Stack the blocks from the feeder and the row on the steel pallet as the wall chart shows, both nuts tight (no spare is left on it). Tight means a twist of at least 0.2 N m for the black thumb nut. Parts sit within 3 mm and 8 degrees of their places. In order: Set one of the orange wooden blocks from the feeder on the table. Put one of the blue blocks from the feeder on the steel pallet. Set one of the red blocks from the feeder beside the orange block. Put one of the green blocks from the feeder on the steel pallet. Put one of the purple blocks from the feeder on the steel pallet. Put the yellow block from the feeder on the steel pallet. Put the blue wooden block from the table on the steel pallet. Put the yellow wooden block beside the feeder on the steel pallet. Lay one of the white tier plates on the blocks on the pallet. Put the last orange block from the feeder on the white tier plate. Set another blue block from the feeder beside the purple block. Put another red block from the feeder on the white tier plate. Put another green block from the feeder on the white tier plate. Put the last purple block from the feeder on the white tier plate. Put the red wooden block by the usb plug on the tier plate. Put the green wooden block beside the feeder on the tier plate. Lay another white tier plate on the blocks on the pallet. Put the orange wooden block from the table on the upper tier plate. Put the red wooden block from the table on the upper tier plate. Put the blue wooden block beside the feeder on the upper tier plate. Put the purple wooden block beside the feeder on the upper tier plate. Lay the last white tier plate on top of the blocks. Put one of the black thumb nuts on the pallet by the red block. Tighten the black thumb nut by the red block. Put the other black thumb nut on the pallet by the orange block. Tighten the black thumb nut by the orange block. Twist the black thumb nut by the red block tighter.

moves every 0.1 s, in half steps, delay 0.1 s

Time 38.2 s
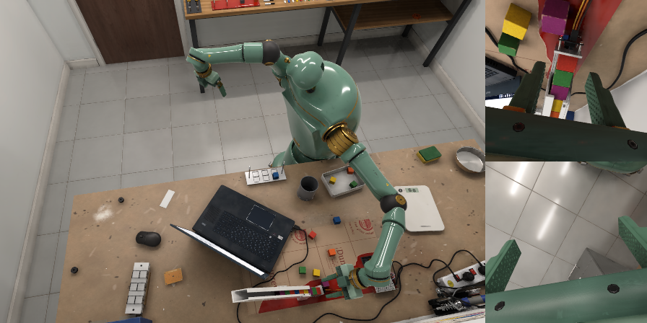C558 R468758509526596513576488436110e526697500 L574804297439579491515500401046e642766366

L495506502
hold
L500498500
L498502499
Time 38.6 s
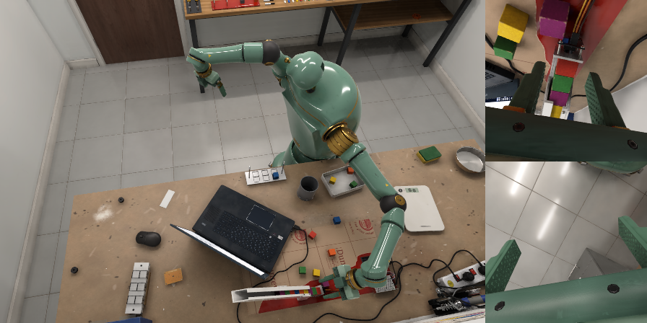C558 R468758509526596513576488436110e526697500 L573806297439579490515500401046e642765365

L490512497
L481524497
L478528496
L482524496
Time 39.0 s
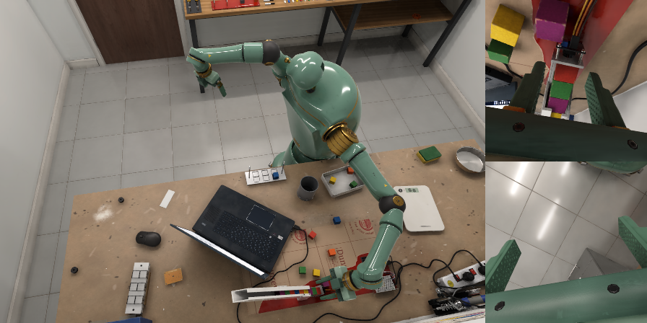C558 R468758509526596513576488436110e526697500 L570810296439579490515500401046e640764364

L492512498
hold
hold
L500498500499498502460
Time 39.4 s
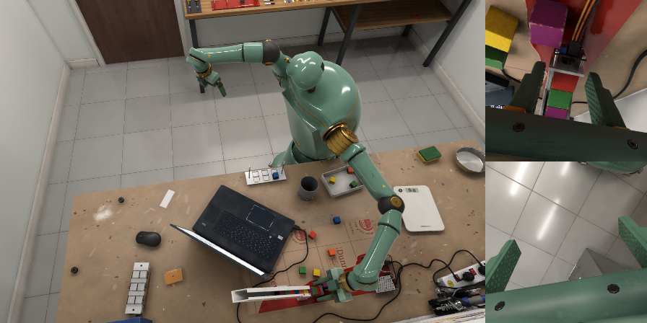C558 R468758509526596513576488436110e526697500 L569812295439579490515500401046e638763363

L500500500500498500460
L502500501500500500472
hold
hold
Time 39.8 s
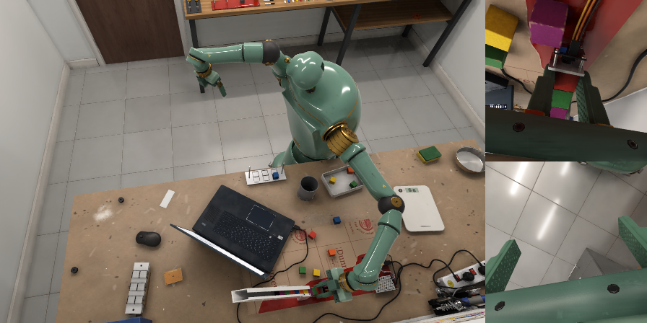C558 R468758509526596513576488436110e526697500 L568812295439578490516499401024e638763363

hold
L504492502501500494500
L505486503504500484500
L504484502505500462500
L502488501509500442500
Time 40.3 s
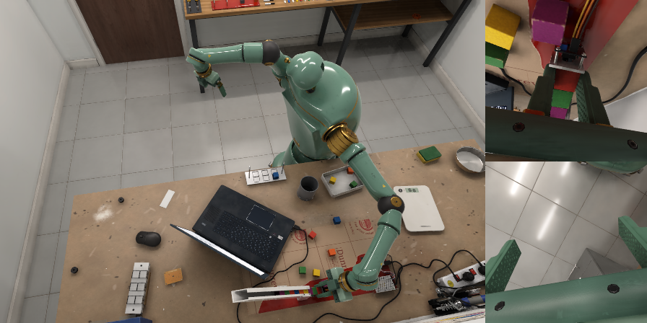C558 R468758509526596513576488436110e526697500 L569811295443582491516500401024e637762363

L500490500510500429500
L500492500510500427500
L500494500510500427500e358466481
L502492501509500433500
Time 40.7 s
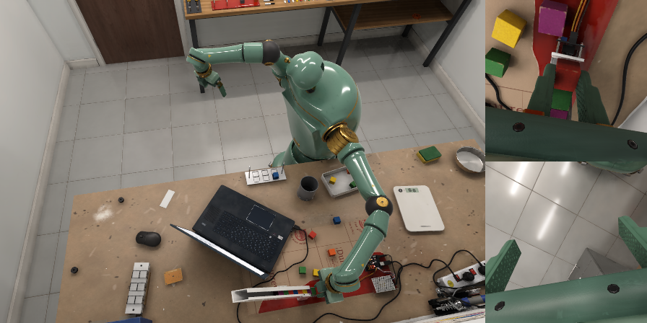C558 R468758509526596513576488436110e526697499 L569809295486599497515500401024e618751356

L510484503506500456500
L522470504503500486500
L535458506499500511500
L535456506497500521500
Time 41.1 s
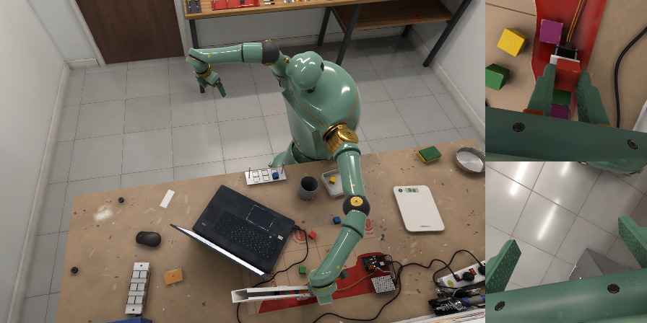C558 R468758509526596513576488436110e526697499 L572805296518598502515499401024e601749355

L522474504497500514500
L508492502
hold
hold
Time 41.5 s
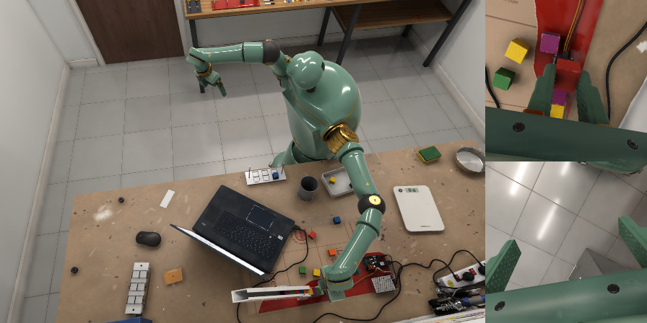C558 R468758509526596513576488436110e525697500 L576800296509600500515499401024e612748356

L502476501
L503456504
L509450513499500502500
L520458528
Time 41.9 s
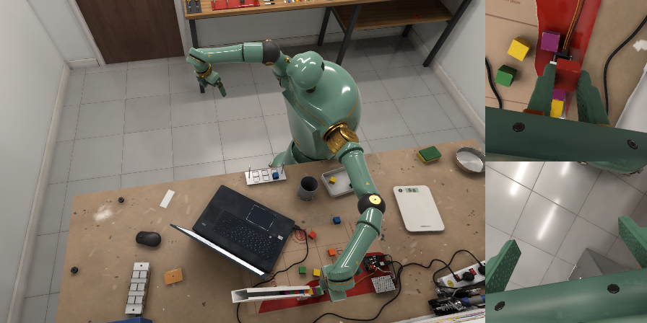C558 R468758509526596513576488436110e526697500 L577795297508600500515499401024e612747356

L535476551501500503500
L542496572503500504500
L550514585503500504500
L552524588503500504500
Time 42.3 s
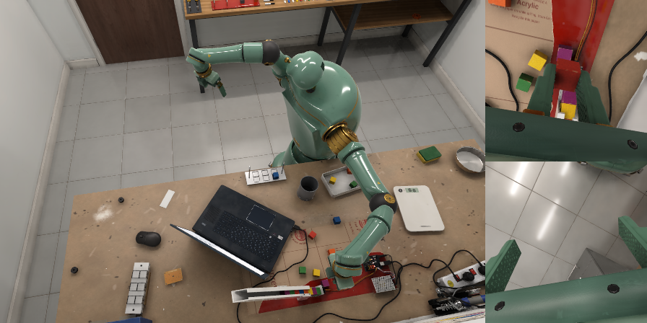C558 R468758509526596513576488436110e525697500 L583790306506600499515498401024e627752359

Re502500501 L554534589503500504500e587558541
L553540587503500504500e586534547
L555542583e585518553
L554544580503498504500e577522561
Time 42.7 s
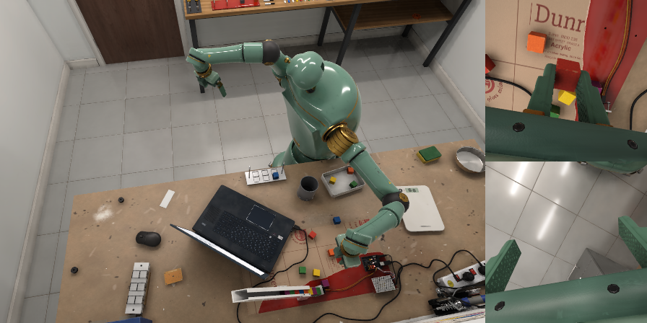C558 R468758509526596513576488436110e525697500 L593797325503600499515498401024e646764367

L551552577e572532562
L545558567503500504500e557542561
Re502504501 L530560548501500503500e538544550
L515556528501500503500e519536534
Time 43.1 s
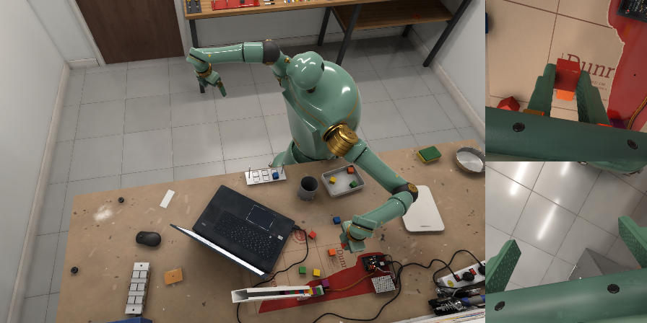C558 R468758509526596513576488436110e526698500 L604807340501600499516499401024e660771380

L505542512e507524517
L502528505e502520510
L501516503
hold
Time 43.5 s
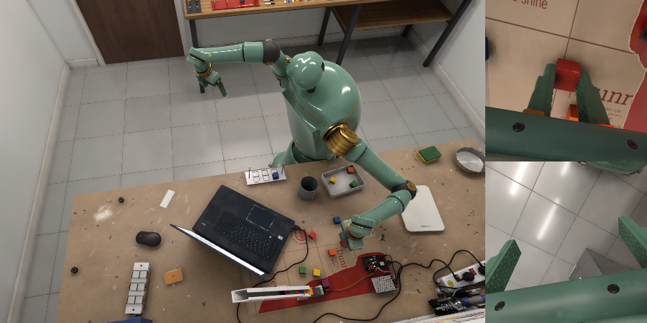C558 R468758509526596513576488436110e526697500 L605817344500600499516499401024e663777385

hold
hold
L500504500500500500514
L500504500500500500512
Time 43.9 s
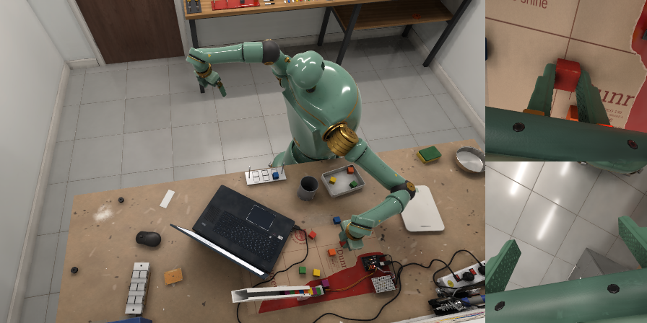C558 R468758509526596513576488436110e525697500 L605817344500600499516499401027e663778385

hold
hold
L502484501
L504460502
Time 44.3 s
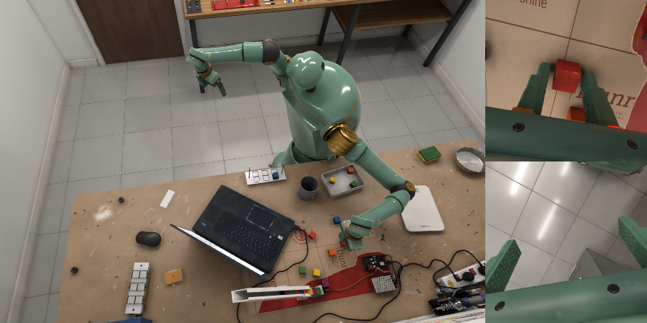C558 R468758509526596513576488436110e526697500 L605817344500600499516499401036e663778386

L498436499499500502500e500466487
L493422492499500506500e497466483
L481424471499500515500e487478476
L469438440497500525500
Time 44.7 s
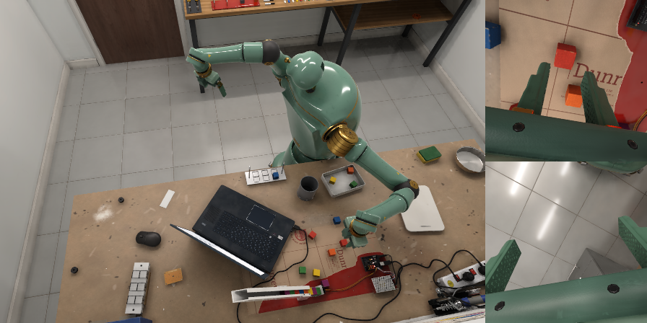C558 R468758509526596513576488436110e526697500 L604804342496600498516499401036e663772383

L459456417494500535510
L453472405494500539500e459522466
L452484398493500541500e454526466
L450494395491500540500e461502467
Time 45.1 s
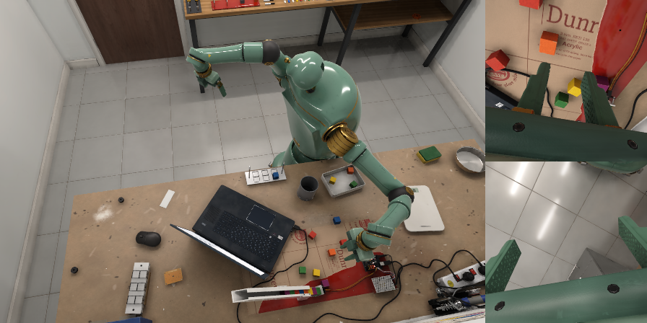C558 R468758509526596513576488436110e526697500 L596796325472596496516500401036e656773377

L443502394491500540500e465480467
L440512401491500540500e469468469
L438526418491498536500e470476474
L440540441492498525500e470488479
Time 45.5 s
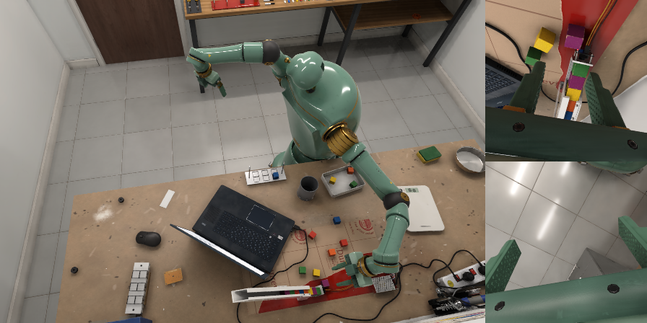C558 R468758509526596513576488436110e526697500 L583797304446584493515501401046e648769369

L450544466495498515500e478488485
L463538484
L480526495
L492514498
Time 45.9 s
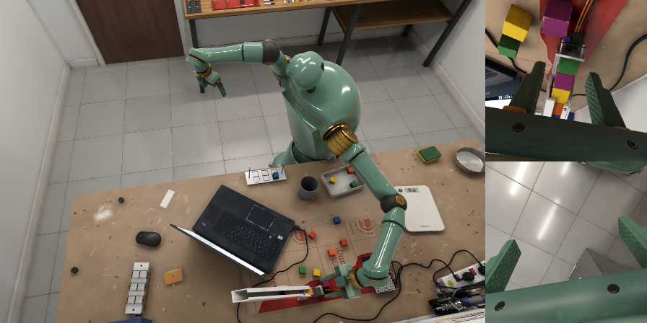C558 R468758509526596513576488436110e526697500 L574805297439579491515500401046e642766366

hold
hold
hold
L489512495
L478524491
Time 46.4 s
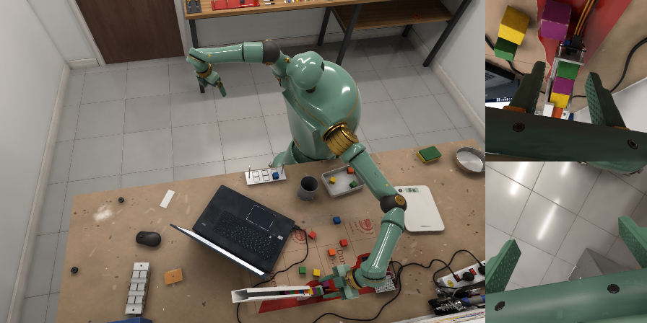C558 R468758509526596513576488436110e526697500 L573806297439578490516500401046e642766365

L477526493498502499500
L484520496
L494510499
hold
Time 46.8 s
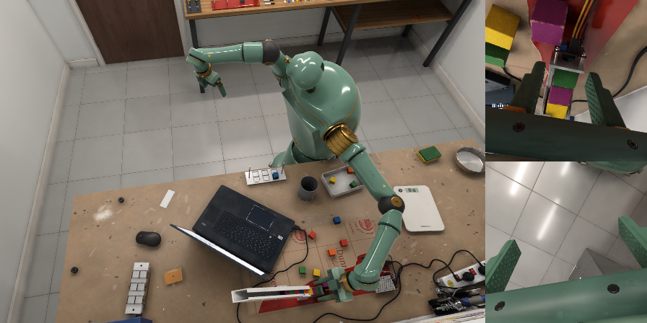C558 R468758509526596513576488436110e526697500 L569811295439578490515499401046e638763363

hold
L500498500500500500460
L500498500500500500460
L502498501500500500469
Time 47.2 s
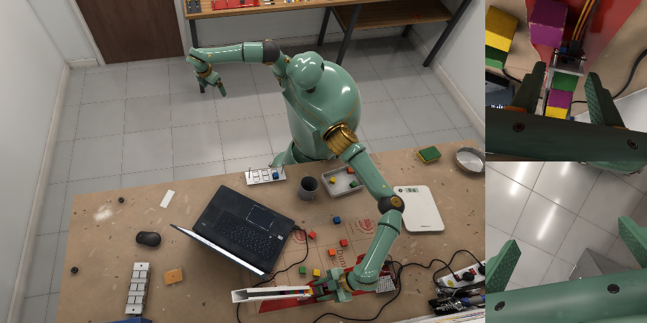C558 R468758509526596513576488436110e526697500 L568812295439578490515499401031e638763363

hold
hold
hold
L504492502501500494500
L505486503503500486500
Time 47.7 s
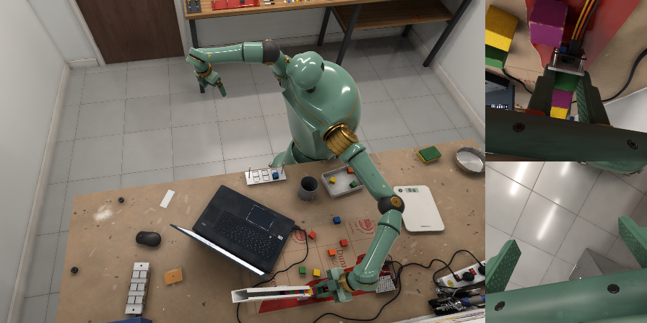C558 R468758509526596513576488436110e526697500 L568812295439578490515499401024e638763363

L505484503505500462500
L502488501509500442500
L500490500510500429500
L500492500510500427500
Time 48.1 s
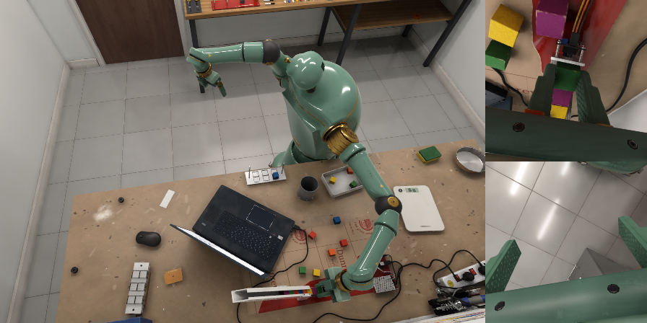C558 R468758509526596513576488436110e526697500 L569809296460591494515500401024e631757360

L503494499510500427500e359468479
L503494499510500431500
L510484503504500455500
L522468504501500485500
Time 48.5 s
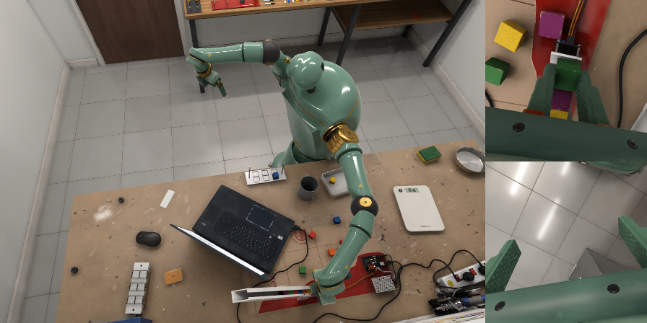C558 R468758509526596513576488436110e526697500 L570808295511599502515500401024e603750355

L535456506499500511500
L534458508497500521500
L520476505499500515500
hold
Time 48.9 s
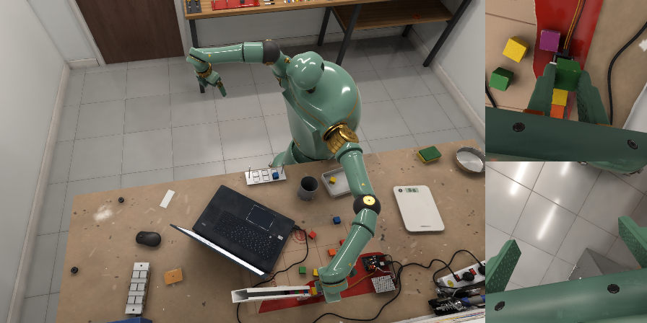C558 R468758509526596513576488436110e526697500 L575800296510599500515499401024e611748356

L500498500
hold
L501494503
L496478516499506502500
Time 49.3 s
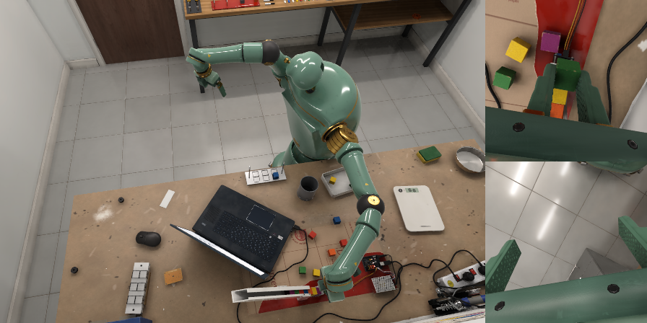C558 R468758509526596513576488436110e526697500 L576799296508600501514500401024e612748356

L488460532499514502500
L476456562500524500500
L465466590500532500500
L459480605502538501500
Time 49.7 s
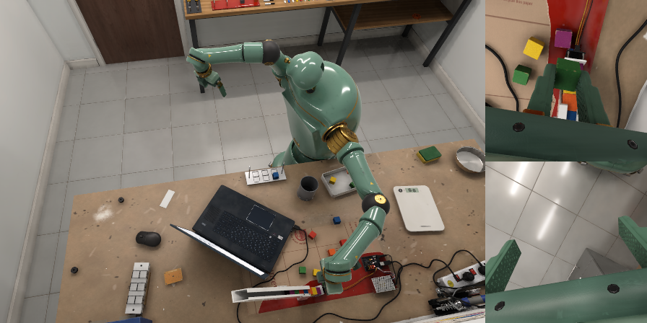C558 R468758509526596513576488436110e526697500 L573793303507600499505499400024e618748357

L459490609504538502500
L460496607504536502500
L459500609504538502500
L460502612504538502500
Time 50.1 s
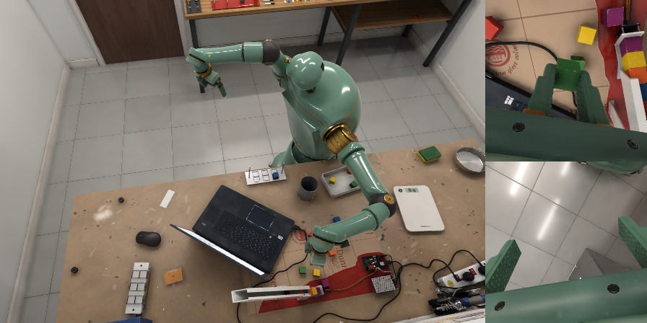C558 R468758509526596513576488436110e526697500 L564790325506600496478498402024e625751358

L460500612504538502500
L460500612504538502500
L459500609504538502500
L459500609504538502500
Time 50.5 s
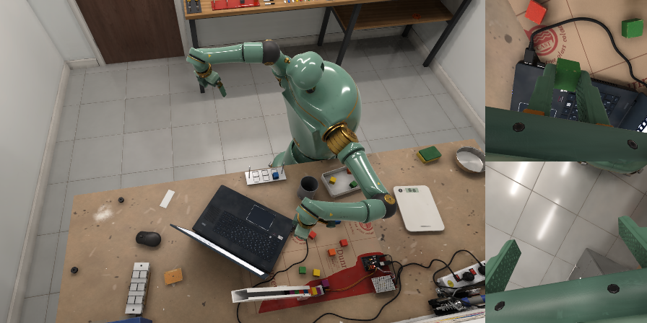C558 R468758509526596513576488436110e526697500 L556790348504600496452498412024e624751358

L458500611504538500500
L458502611504538500500e448466497
L459502614504538502500e440460499
L462502613504538502500
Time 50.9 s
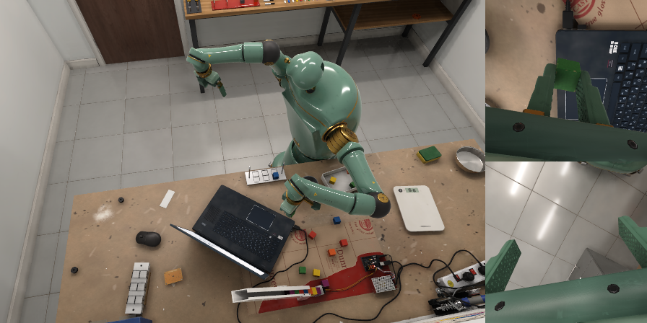C558 R468758509526596513576488436110e526697500 L547791371502600496430499429024e615745357

L465502612504538502500
L464502609504538502500
L461504610504538502500
L458510613506538501500
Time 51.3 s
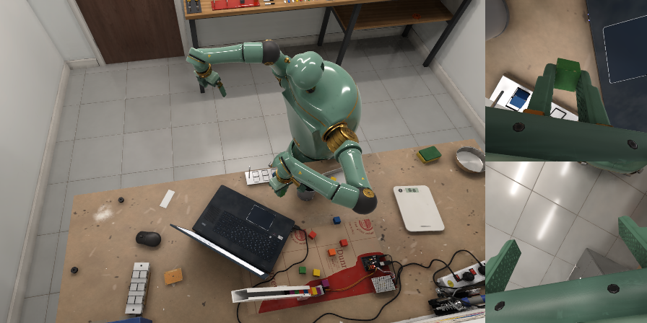C558 R468758509526596513576488436110e526697500 L539791394500600496413498450024e600738357

L457518610506536501500
L462530599504536500500
L468540582504532502500
L479556552504522502500
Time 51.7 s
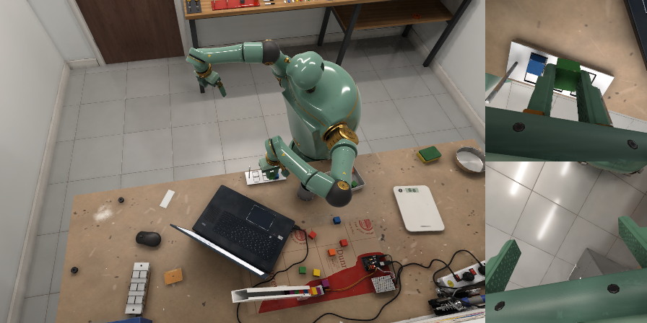C558 R468758509526596513576488436110e526697500 L530795416500600498403500475024e578735363

L490566524
L497562510502504501500
L500548504
L501526503
